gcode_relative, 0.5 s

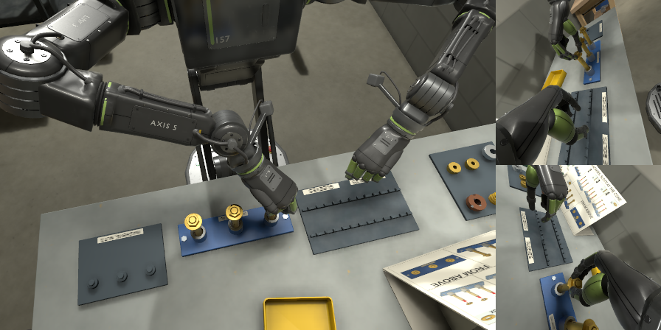R 457 -7 139, 0 0 -100, 72 69 0, 15, tips 15 31 124, 24 58 125, 7 64 125, -10 43 56, -22 41 51. L 420 205 123, 0 0 -100, -50 87 0, 19, tips 15 -23 124, 15 -71 125, 6 -43 74, -10 -40 65, -21 -39 60. Base. Camera 693 -129 786, -46 12 -88, 23 97 1

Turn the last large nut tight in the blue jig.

T1 G91 G1 X1.4 Y0.4 Z0.3 A0.1 B0.1 C-50.5 S0.4
T2 G91 G1 X0.1 Y-0.3 Z0.1 A0.0 B0.0 C0.0 S18.9
